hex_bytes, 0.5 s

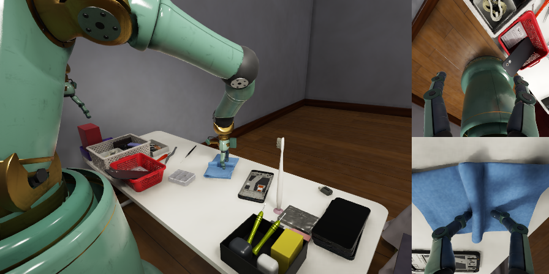R 43 372 700, 0 100 0, 33 0 94, 23, tips 0 -16 96, 0 18 96. L -399 151 632, 0 100 0, 100 0 0, 83, tips 0 50 96, 0 -49 97. Camera 383, -2 35 93, 100 6 0

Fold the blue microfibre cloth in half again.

800800800800800800FFF8009A468A8005F05DD800800800800800800000800800800800800800
